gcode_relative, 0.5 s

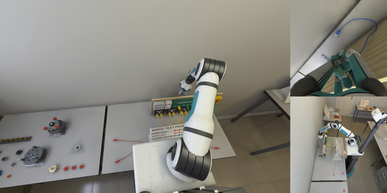R 651 -272 1025, 13 9 -99, -97 21 -11, 32, tips 0 33 85, 1 0 138, -8 -10 125, -17 21 150, 18 6 101. Base. Camera 17 174 1875, 59 -9 -80, -14 -99 0

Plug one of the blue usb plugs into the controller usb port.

G91 G1 X-0.2 Y-1.6 Z111.2 A1.8 B-5.8 C0.1 S29.5
